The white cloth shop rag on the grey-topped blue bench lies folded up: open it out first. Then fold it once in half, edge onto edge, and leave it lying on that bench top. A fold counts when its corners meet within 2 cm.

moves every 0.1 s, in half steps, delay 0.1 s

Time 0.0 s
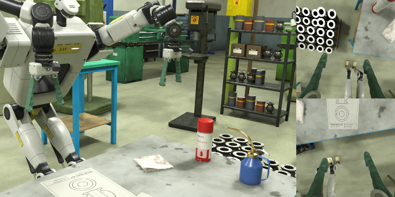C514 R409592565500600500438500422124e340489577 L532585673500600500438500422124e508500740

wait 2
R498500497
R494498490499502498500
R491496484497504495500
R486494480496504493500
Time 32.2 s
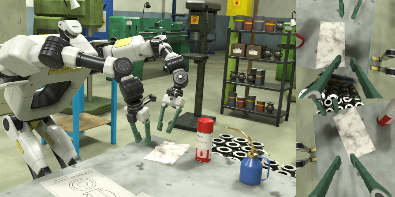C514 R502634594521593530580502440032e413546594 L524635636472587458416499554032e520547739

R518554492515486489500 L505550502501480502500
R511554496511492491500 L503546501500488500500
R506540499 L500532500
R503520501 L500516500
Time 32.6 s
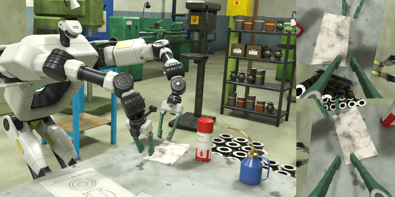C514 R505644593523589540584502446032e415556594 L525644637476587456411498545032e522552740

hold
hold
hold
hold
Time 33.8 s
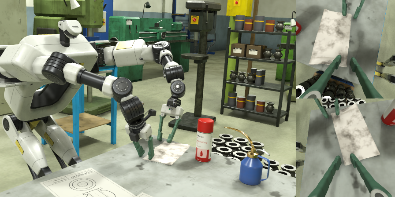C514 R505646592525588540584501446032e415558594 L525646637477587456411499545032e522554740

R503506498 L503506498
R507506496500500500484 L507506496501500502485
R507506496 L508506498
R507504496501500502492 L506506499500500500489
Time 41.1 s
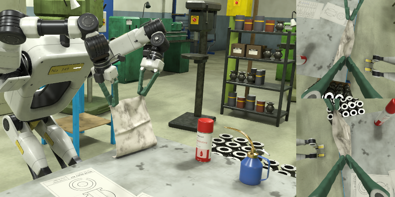C514 R466590593523593527579499438001e372516578 L493587631470587460420500560002e510520739

R472478511498502504500 L489496504e511524491
R506532494 L520560482500500500500
R531574478500500500500 L539592467499500498500
R540588468498500497500 L544594464495500496500
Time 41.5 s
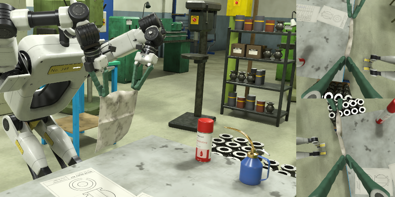C514 R461586595522594525578498438001e369515578 L491587632470587460421501561002e512525737

R542584465497502495500 L546584463493498492500
R550578463496502493500 L552574462492496491500
R558576456493502492500e540540498 L560572457492496491500
R564576450492502491500e542540501 L565572452492496491500
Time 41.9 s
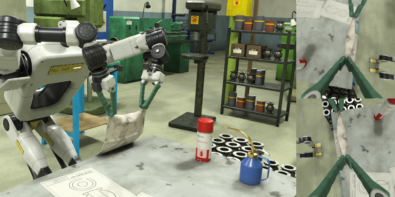C514 R472607587526594523578494437001e379528575 L503608622475587456421508560002e514538730

R564570450492502491500e543542503 L563568453491496489500
R562568451492502491500e544546505 L560564452491496489500
R560568452492504491500e542548506 L561566454491494489500
R562572451492504491500 L563572453491494489500
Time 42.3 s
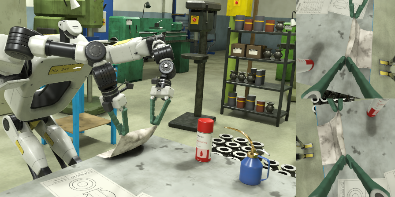C514 R486622576531593518576487437001e390538577 L516623612482586452420516558002e513547722

R562572451492502491500 L562570451491496489500
R563570453492502491500 L560568452491496489500
R563564453492502491500 L560564452491496489500
R562560451493502492500 L560562452494496490500
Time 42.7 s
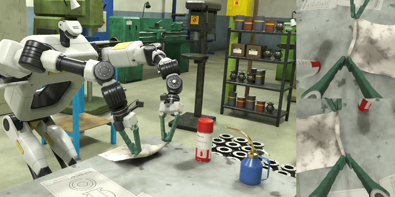C514 R499638566536592514575480437001e402551582 L529638602489584447420525555002e509559711

R553546459494502494500 L552546457496496493500
R541532467497502495511 L540530466497498495510
R528514477 L527512478
R516504491497502499523 L511502491499498498522
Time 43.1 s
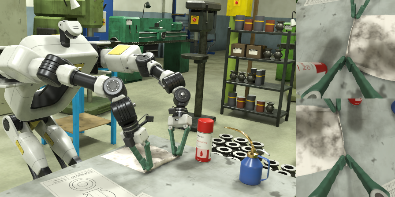C514 R508646558539591512574477436001e412561590 L538646594493583445421529554003e500567700

R509498495 L505504497e500500500
R506498494499500498515 L502506496500500500508e504496502
R501488490 L507492501e507488508
R495468487 L509472508500500500503e515474514
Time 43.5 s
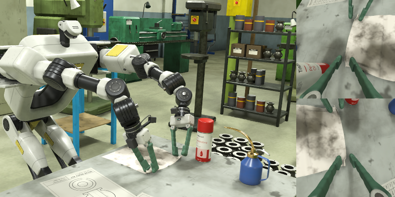C514 R510646557540591510573475436029e416565594 L540645593494583444421530553029e498568698

R481446499503500505500 L497450520503500505500e515462514
R460438527510498513500 L473440534511504515500e499458503
R442448549514496517500 L446450542516508521500e501450511
R430468558514496517505e463444471 L427464553517508522500e524446535
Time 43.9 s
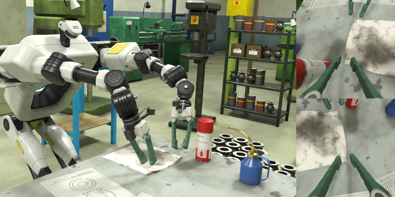C514 R506636557536592513574480436030e414557592 L539636597489584447420524555032e500561700

R421482568514496517500 L414478563517506522500
R416486575514496517500 L411482566515508522500
R414494572512496514497 L414492567513506518500
R418502562e422504439 L422500565e548506569
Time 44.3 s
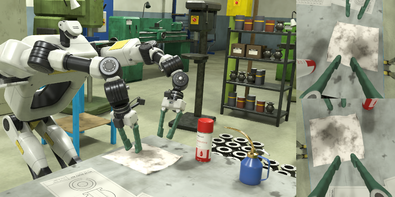C514 R488631574524594524578497437035e397545579 L519630611472587459421504561032e509550714

R424506557e417518439 L427506562e551530574
R426510556 L427510562502502503500e544542574
R426514556 L427514562e535536565
R436514545 L441512554501502502500e525522552
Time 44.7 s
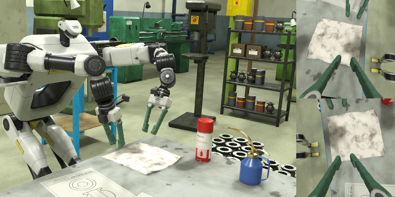C514 R473632585522594526578499437032e383547570 L505631623470587460421501561032e517555727

R452516534 L455512542e517518539
R474512519 L474510524
hold
hold
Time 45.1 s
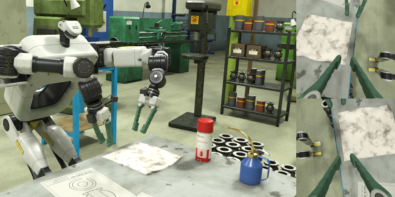C514 R463634592522594526578499437032e374550565 L495634632470587461421501562032e522559736

hold
R496514505 L497514502
R495528507 L496528505500502500500
R495542507500502500500 L496542505
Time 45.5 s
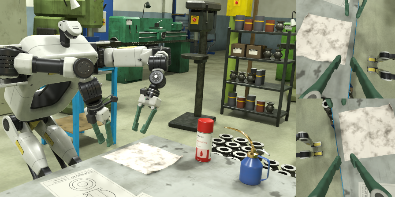C514 R462637593521594526578500438032e374552564 L495635632469587461422500562032e522561736

R496548505 L496548505500502500500
R497546502 L498544504
R499532498 L500532500
R499518498 L500518500
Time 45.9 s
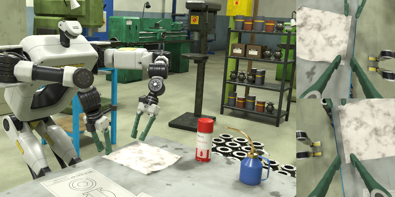C514 R462646594522594526578500437032e374557564 L494645633468587462422500563032e522566736

hold
L500500500
R500502500
hold
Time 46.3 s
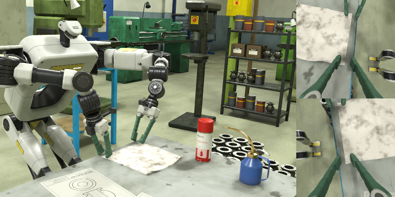C514 R462647593522594526578499437032e374558563 L494646633469587461422500563032e522567736

L500502500
R499504498 L499504498
L499506498
L500506500
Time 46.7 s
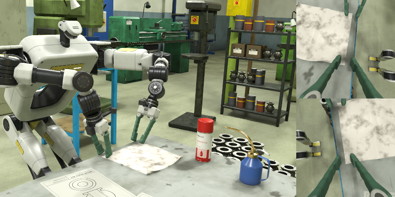C514 R462647593522594526578499437032e374558563 L494647633469587461422500563032e522567735

hold
R500506500
hold
R499504498501500502493 L502506499501500502492
R501504497 L503506498
R506504494501500502484 L507506496503500501484
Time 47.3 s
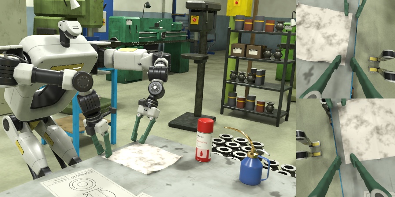C514 R462647593522594526578499437032e374558564 L494647632468586461422500563032e522567735

R508504493 L506506494
R506504494500500500486 L506504494500500500492
R506502494 L507504496
R509502495500500500495 L508504493500500500495
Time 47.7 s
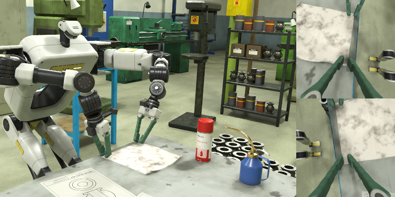C514 R463648592522594526578499437008e375558564 L496647631468587461422500563008e521567734

R509504495 L508504493
R506502494 L506504494
R504504495 L505504497
hold
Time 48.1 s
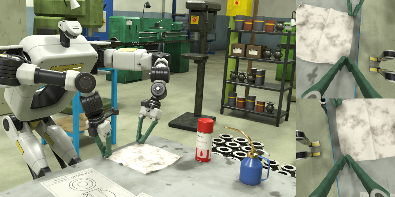C514 R464648591522594526578500437001e376558565 L497647630468587461422500563000e521567733

hold
hold
R505494497 L505494497
R512484493 L510484494
R519472489 L514472488
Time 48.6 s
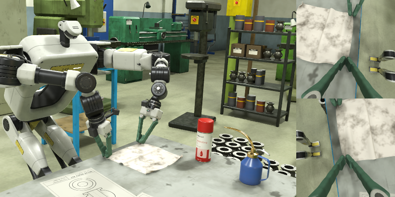C514 R465647590522594526578500437001e377557565 L498646630468587462422500563000e521566732

R518462487 L515464487
R516464488 L511466487
R512474493 L507476489
R507488496 L506490494
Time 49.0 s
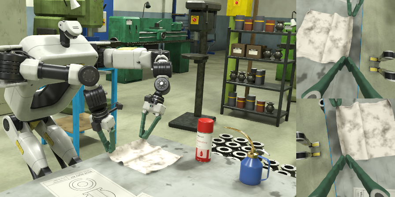C514 R469640588522594526578500437001e380554566 L501640627468587461422500563000e520563730

hold
L500500500
hold
hold
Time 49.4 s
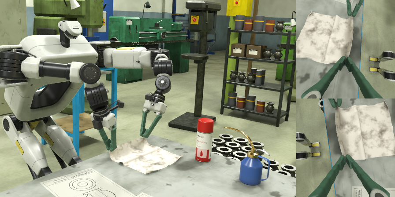C514 R470639588522594526578500437001e380553567 L501638626468587462422500563000e519562730

hold
hold
hold
hold
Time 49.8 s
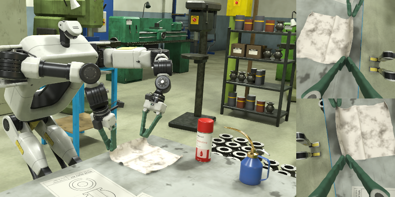C514 R470639588522594526578500437001e380553567 L501638626468587461422500563000e519562730

hold
hold
hold
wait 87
Le499484498
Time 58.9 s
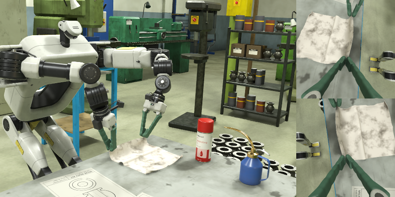C514 R470639588522594526578500437001e380553567 L501638626468587461422500563000e519562730

Le498476501
Le499474498
L500502500e498470497
Le496468500
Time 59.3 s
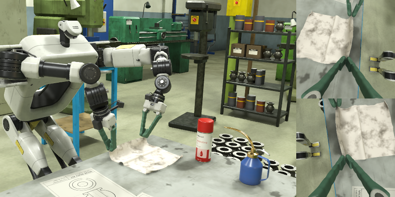C514 R470639588522594526578500437001e380553567 L501638626468587462422500563000e519556729

R502496499 L502496499e496474500
R510484494499502498500 L509482492498500497500e493476499
R522468485496502498500 L521468481494498494500e495476496
R536454475494504494500 L536456466492496491500
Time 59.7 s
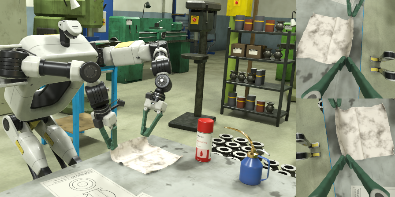C514 R472635586523594525577498436001e382551568 L504635624471587460422503563000e517550729

R548448466493504492500 L547452457491496489500
R554454458493504492500 L554458453490498487500
R558464451493504492500 L561464449490498487500
R560482452494502494500 L565480449491496489500
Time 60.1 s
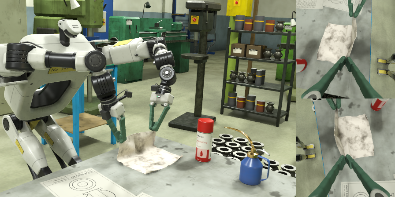C514 R483625577529594520575491434001e389546573 L515625614479586454422513561000e514546723

R560498452493502492500 L563500448491496489500
R558522451493504492500 L558524451491496489500
R553540452494504494500 L552540454491496489500
R551552455494502494500 L549552456492498491500
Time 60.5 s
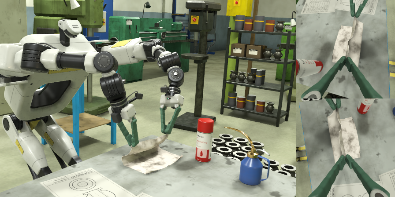C514 R495629567533593516573486433001e401549581 L528629604486584448422523558000e509551714

R547558462494502494500e547542535 L548558459492498491500
R542564465494502494500 L544564464495496491500
R536566466495502496500 L540564468496496493500e469556453
R530554472496502498500 L533554472e462552457
